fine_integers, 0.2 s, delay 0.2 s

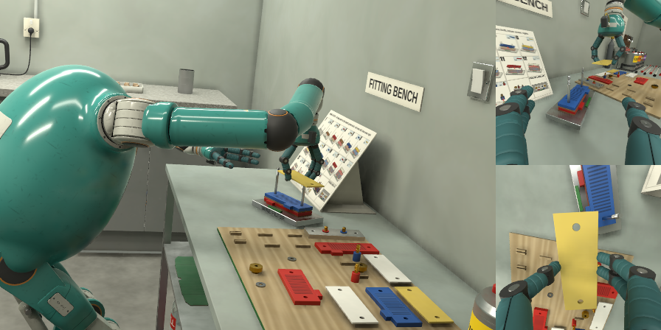R 567 -258 163, 0 0 -100, 99 -11 -1, 51, tips 0 -34 145, 12 34 147, -12 34 147. L 559 19 129, 42 -90 -8, -91 -42 0, 126, tips 0 75 145, 12 -74 147, -12 -74 147. Base. Camera -479 -1547 583, 54 80 -24, 84 -53 11
56691,-25811,16333,-23351,-20942,33,5115,0,-3414,14543,1152,3409,14681,-1151,3413,14661,55902,1935,12913,15951,-10236,14675,12610,0,7511,14546,1151,-7406,14655,-1152,-7406,14655,0,0,0

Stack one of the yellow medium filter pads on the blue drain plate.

59812,-19972,16189,-22150,-22283,-7,3644,0,-2335,14351,1151,2436,14548,-1152,2534,14544,55898,1945,12885,15948,-10238,14672,12610,0,7513,14545,1152,-7409,14653,-1152,-7409,14653,-11,-2,-1
